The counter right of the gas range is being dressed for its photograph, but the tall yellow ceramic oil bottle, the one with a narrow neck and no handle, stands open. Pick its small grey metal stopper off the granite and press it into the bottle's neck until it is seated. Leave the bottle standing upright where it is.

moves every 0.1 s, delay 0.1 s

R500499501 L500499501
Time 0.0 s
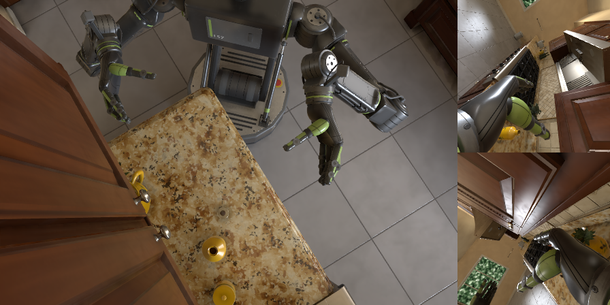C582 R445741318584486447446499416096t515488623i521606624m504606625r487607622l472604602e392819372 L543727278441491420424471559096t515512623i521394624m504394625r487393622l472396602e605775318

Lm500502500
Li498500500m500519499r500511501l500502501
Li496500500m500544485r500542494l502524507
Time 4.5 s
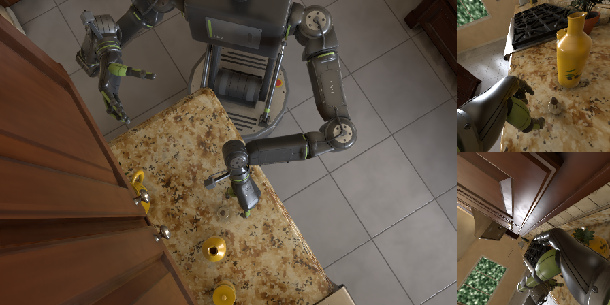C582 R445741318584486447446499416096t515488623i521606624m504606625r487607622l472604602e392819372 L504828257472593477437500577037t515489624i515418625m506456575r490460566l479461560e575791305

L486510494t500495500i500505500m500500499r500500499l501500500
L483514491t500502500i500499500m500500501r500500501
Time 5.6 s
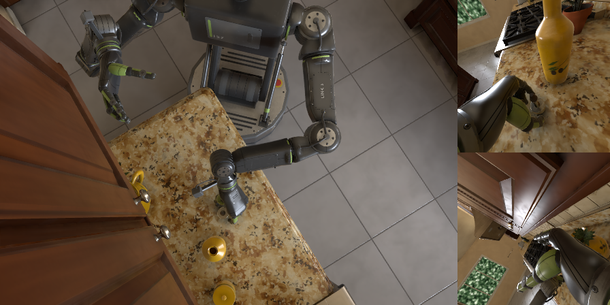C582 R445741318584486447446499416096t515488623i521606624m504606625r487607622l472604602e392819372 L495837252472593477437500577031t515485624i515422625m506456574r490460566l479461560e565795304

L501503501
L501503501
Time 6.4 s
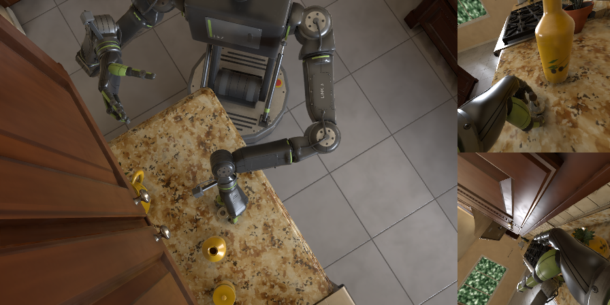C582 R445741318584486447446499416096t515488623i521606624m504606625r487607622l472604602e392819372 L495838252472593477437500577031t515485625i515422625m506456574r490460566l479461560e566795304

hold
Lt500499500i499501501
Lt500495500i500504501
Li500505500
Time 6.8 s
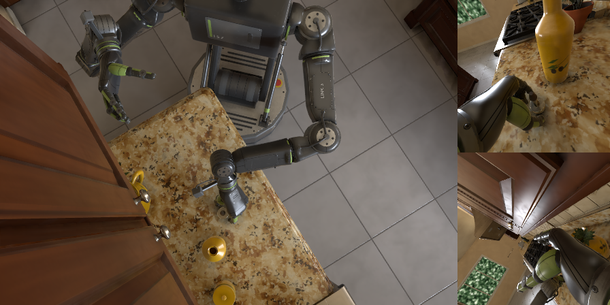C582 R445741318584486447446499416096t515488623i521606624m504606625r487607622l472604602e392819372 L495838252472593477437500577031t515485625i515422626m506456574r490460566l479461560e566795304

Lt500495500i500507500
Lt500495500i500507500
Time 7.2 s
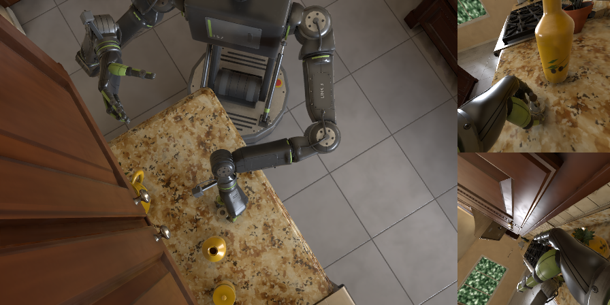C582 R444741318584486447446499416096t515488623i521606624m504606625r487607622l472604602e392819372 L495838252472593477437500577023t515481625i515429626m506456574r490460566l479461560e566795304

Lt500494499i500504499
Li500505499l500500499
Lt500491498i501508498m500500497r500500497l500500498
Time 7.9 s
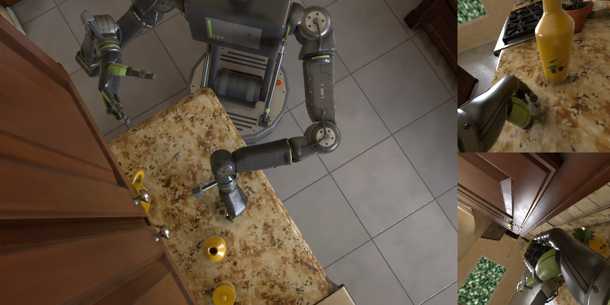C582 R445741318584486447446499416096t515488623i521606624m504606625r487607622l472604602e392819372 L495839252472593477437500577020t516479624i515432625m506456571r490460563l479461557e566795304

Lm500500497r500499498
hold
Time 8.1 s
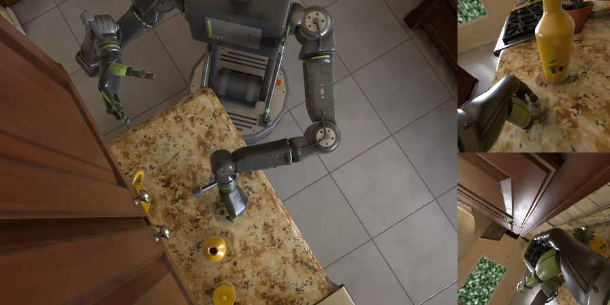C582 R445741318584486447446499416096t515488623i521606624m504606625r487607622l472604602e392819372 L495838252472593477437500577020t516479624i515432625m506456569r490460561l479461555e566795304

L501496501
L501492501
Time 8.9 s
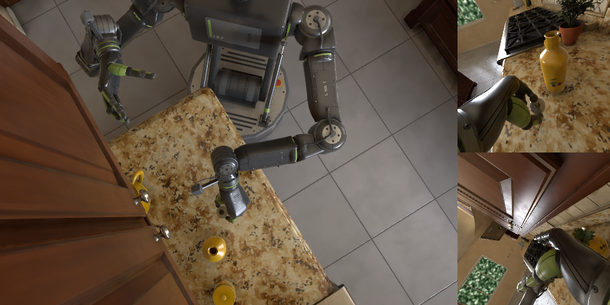C582 R445741318584486447446499416096t515488623i521606624m504606625r487607622l472604602e392819372 L495820252471593479441500581020t515479624i515432625m506456568r490459561l478460555e567788303

L502448496500509500500
L502449493500509500500
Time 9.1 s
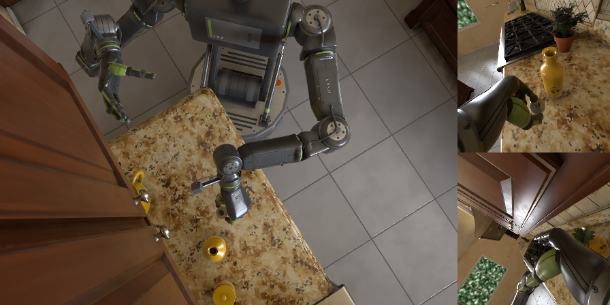C582 R445741318584486447446499416096t515488623i521606624m504606625r487607622l472604602e392819372 L495809251469593481447500585020t515479624i515432625m506456568r490459561l478460555e568782303

L503452486500510500500
L505457478500509500500
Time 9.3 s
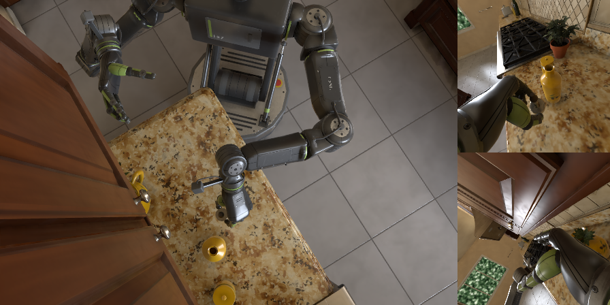C582 R445741318584486447446499416096t515488623i521606624m504606625r487607622l472604602e392819372 L496798249468593483453500588020t515479624i515432625m506456568r490459561l478460555e568776304

L506469471500507500500
L506484467500506500500
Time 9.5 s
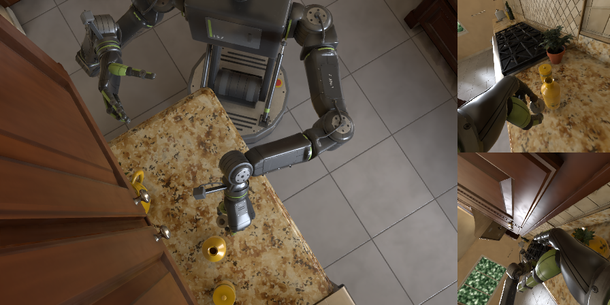C582 R445741318584486447446499416096t515488623i521606624m504606625r487607622l472604602e392819372 L496790243467593485459500591020t515479624i515432625m506456568r490459561l478460555e568772304

L506495468499504500500
L505500474t501494499i501506499
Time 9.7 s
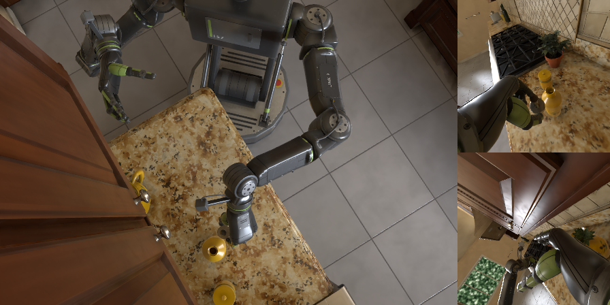C582 R445741318584486447446499416096t515488623i521606624m504606625r487607622l472604602e392819372 L498787236467594487462499593020t515479624i515432625m506456568r490459561l478460555e565770304

L504502482t501493499r500499499l500500499
L503502489t501492499i501507499m500500499
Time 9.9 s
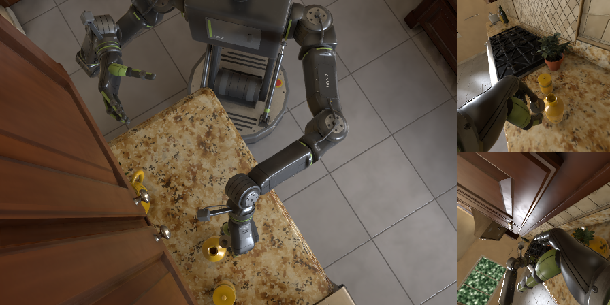C582 R445741318584486447446499416096t515488623i521606624m504606625r487607622l472604602e392819372 L498788231467593487463500593020t515479624i515432625m506456568r490459561l478460555e563769304

L502501495t501495500i501505499
hold
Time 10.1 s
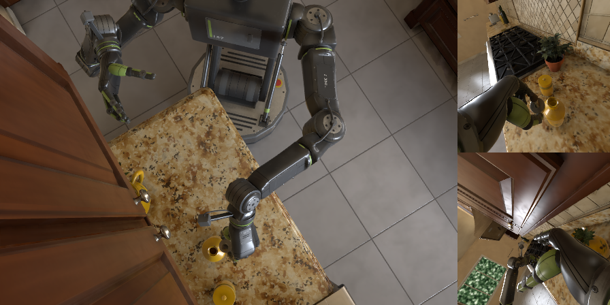C582 R445741318584486447446499416096t515488623i521606624m504606625r487607622l472604602e392819372 L498788228467593487463500593020t515479624i515432626m506456567r490458560l478460554e562770304

L501499501m500500501
Ll501500501
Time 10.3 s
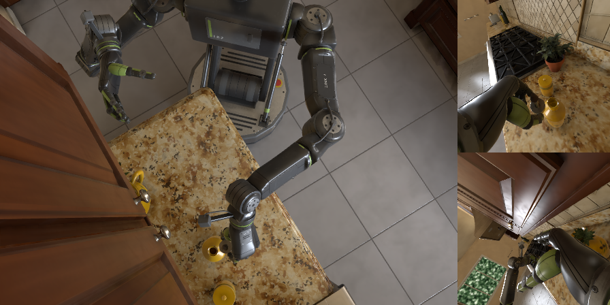C582 R445741318584486447446499416096t515488623i521606624m504606625r487607622l472604602e392819372 L498788228467593487463500593021t515480625i515432625m506456567r490458560l478460554e561770304

hold
L499499500
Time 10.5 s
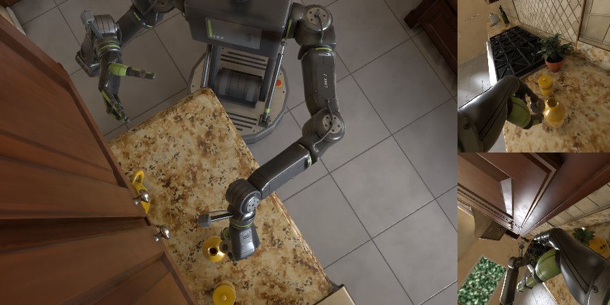C582 R445741318584486447446499416096t515488623i521606624m504606625r487607622l472604602e392819372 L498788228467593487463500593021t515480625i515432625m506456567r490458560l479460554e561770304

L496499499
L491499498
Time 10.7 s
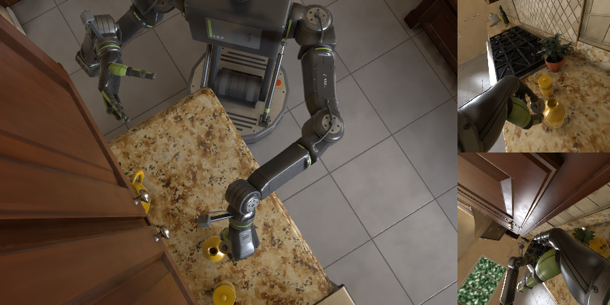C582 R445741318584486447446499416096t515488623i521606624m504606625r487607622l472604602e392819372 L498788228467593487463500593021t515480625i515432625m506456568r490458560l479460555e561770304

L486500496
L485501495
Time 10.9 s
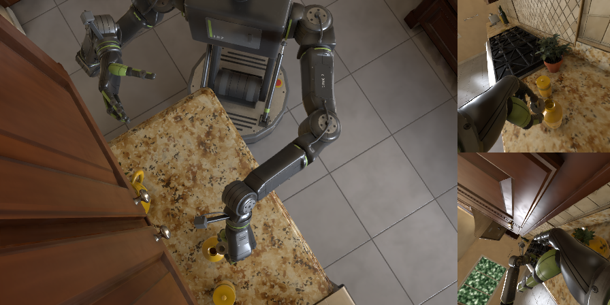C582 R445741318584486447446499416096t515488623i521606624m504606625r487607622l472604602e392819372 L495788227467593487463500593021t515480625i515432625m506456568r490458560l479460555e558769304

L488502496
L492501498
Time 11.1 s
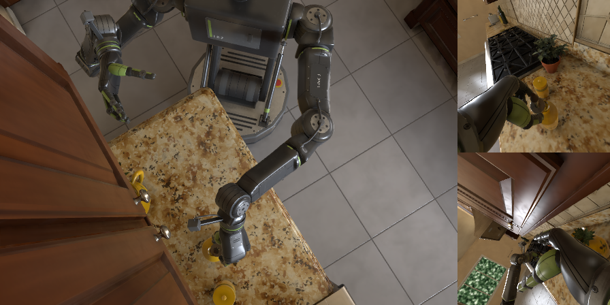C582 R444741318584486447446499416096t515488623i521606624m504606625r487607622l472604602e392819372 L492789226467593487463500593021t515480625i515432625m506456568r490458560l479460555e554769305

L496501499
L499500500
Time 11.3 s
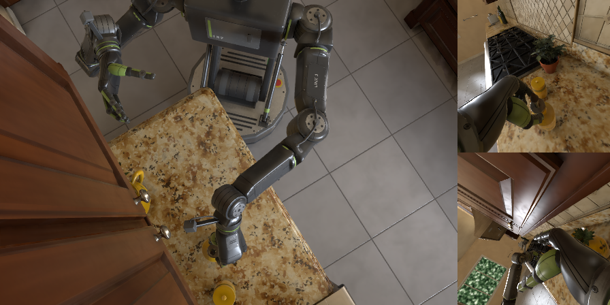C582 R444741318584486447446499416096t515488623i521606624m504606625r487607622l472604602e392819372 L490790225467593487463500593021t515480625i515432625m506456568r490458560l479460555e551769305

hold
hold
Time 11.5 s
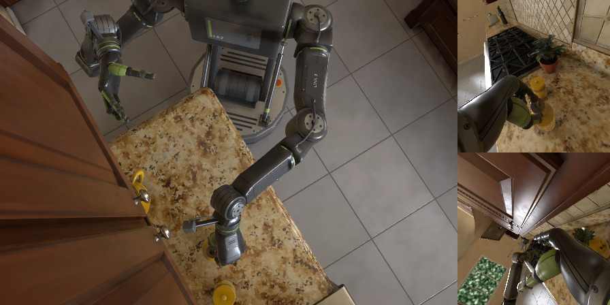C582 R445741318584486447446499416096t515488623i521606624m504606625r487607622l472604602e392819372 L490790225467593487463500593021t515480625i515432625m506456568r490458560l479460555e550769305

hold
hold
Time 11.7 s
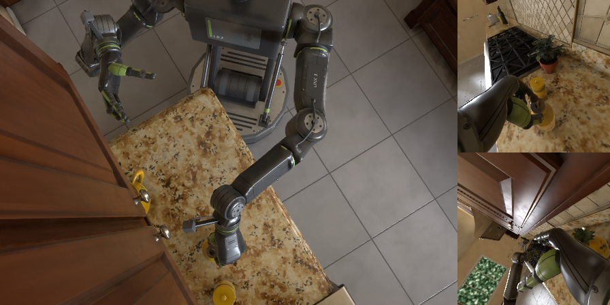C582 R445741318584486447446499416096t515488623i521606624m504606625r487607622l472604602e392819372 L489790225467593487463500593021t515480625i515432625m506456568r490458560l479460555e550769305

hold
L502499501
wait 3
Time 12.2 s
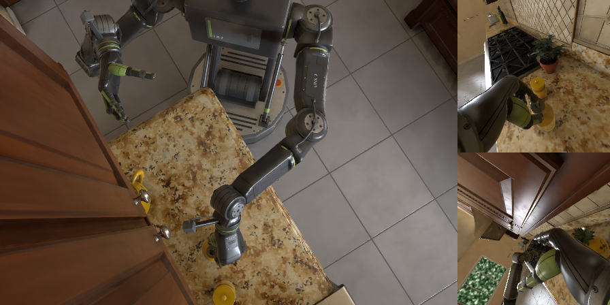C582 R445741318584486447446499416096t515488623i521606624m504606625r487607622l472604602e392819372 L490790225467593486463500593021t515480625i515432625m506456568r490458560l479460555e550769305

L502499501
L502501502
L502503502
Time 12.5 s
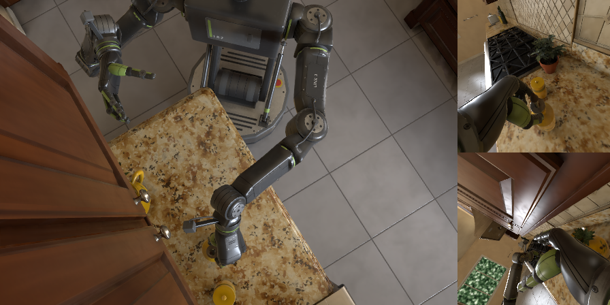C582 R444741318584486447446499416096t515488623i521606624m504606625r487607622l472604602e392819372 L490790225467593486463500593021t515480625i515432625m506456568r490458560l479460555e550769305

L502503501
L502503501
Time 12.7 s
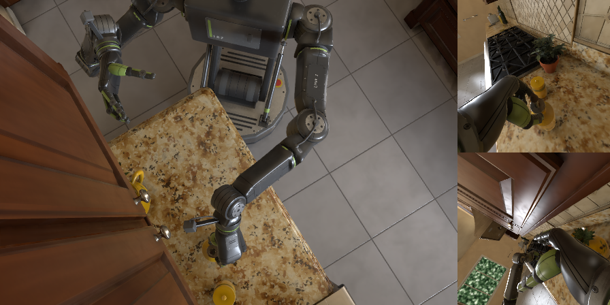C582 R445741318584486447446499416096t515488623i521606624m504606625r487607622l472604602e392819372 L490791225467593487463500593021t515480625i515432625m506456568r490458560l479460555e551770305

L501503501
L501502501
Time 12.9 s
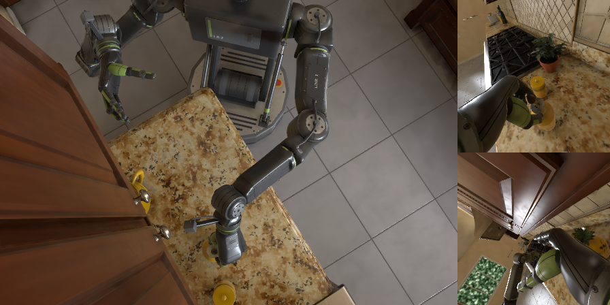C582 R445741318584486447446499416096t515488623i521606624m504606625r487607622l472604602e392819372 L490792225467593486463500593021t515480625i515432625m506456568r490458560l479460555e551770305

L501502501
L502502501
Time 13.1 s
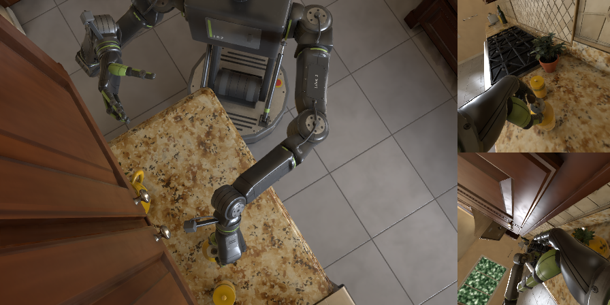C582 R444741318584486447446499416096t515488623i521606624m504606625r487607622l472604602e392819372 L490792225467593486463500593021t515480625i515432625m506456568r490458560l479460555e551770305

hold
hold
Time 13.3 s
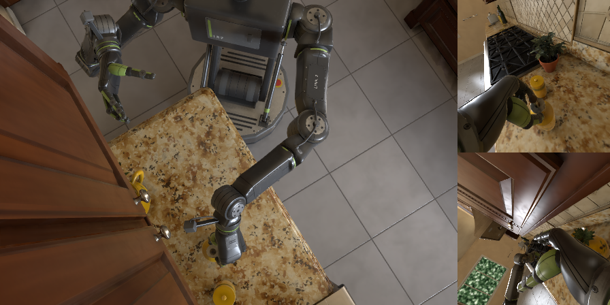C582 R444741318584486447446499416096t515488623i521606624m504606625r487607622l472604602e392819372 L490793225467593486463500593021t516480625i515432625m506456568r490458560l479460555e551771304

Lr500500501
Lt500497500i500502500
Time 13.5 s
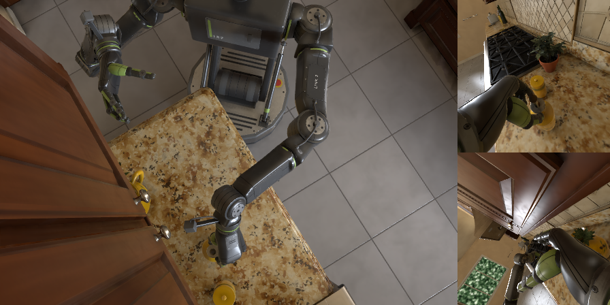C582 R444741318584486447446499416096t515488623i521606624m504606625r487607622l472604602e392819372 L490793225467593486463500593021t516480625i515432625m506456568r490458560l479460555e552771304

L502498501t500501500i500499500r500500499
L501496501t500503500i500498500r500500499
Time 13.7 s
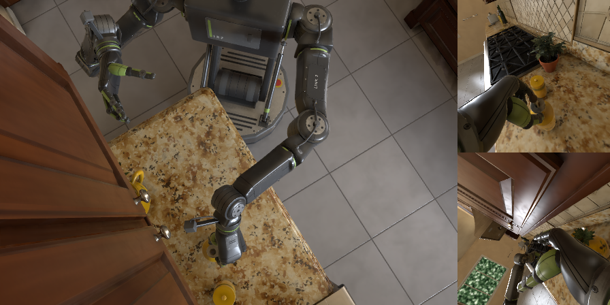C582 R444741318584486447446499416096t515488623i521606624m504606625r487607622l472604602e392819372 L490793225467593486463500593021t516480625i515431626m506456568r490458561l479460555e552771304

L501495501t500504500i500496500
L501493502i500497500
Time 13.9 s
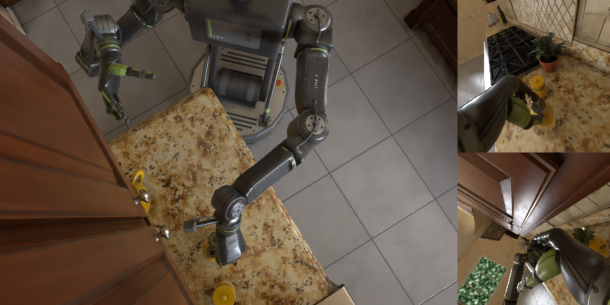C582 R445741318584486447446499416096t515488623i521606624m504606625r487607622l472604602e392819372 L490792225467593487463500593023t516482625i515430626m506456568r490458560l479460555e551771305

L501492502t500499500i500496500m500500503r500500502l500500502
L500491501i500498500m500500504l500501502
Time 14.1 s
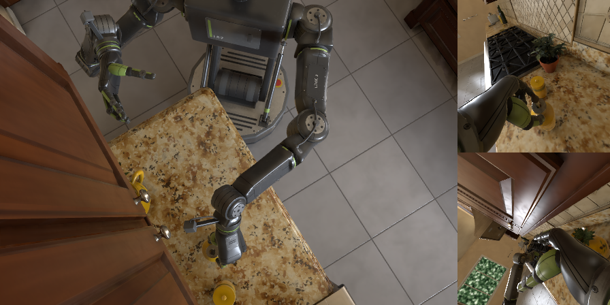C582 R445741318584486447446499416096t515488623i521606624m504606625r487607622l472604602e392819372 L490791225467593487463500593027t516483625i515428626m506456568r490458560l479460555e551770305

L500492501m500500505l500501503
L501495501r500500502
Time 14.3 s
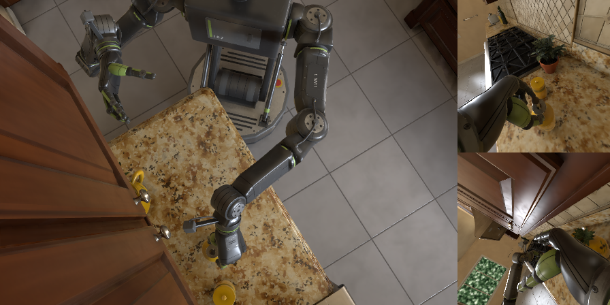C582 R445741318584486447446499416096t515488623i521606624m504606625r487607622l472604602e392819372 L490789225467593486463500593026t516482625i515426626m506456571r490458562l479461557e550769305

Lm500500502l500500502
Lm500500501r500500502l500500502
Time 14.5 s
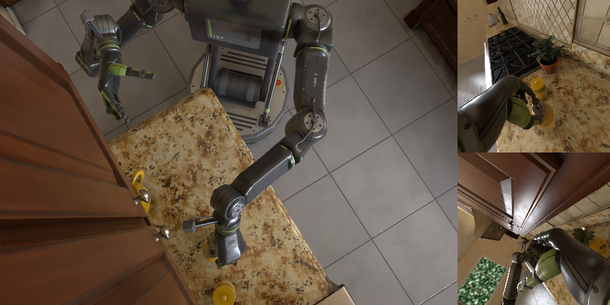C582 R444741318584486447446499416096t515488623i521606624m504606625r487607622l472604602e392819372 L490789225467593486463500593025t516481625i515426626m506456573r490458563l479461558e550768305

L501499501t499499500m500500501
Lr500501502
Lt500494500i500506500
Lt500494500
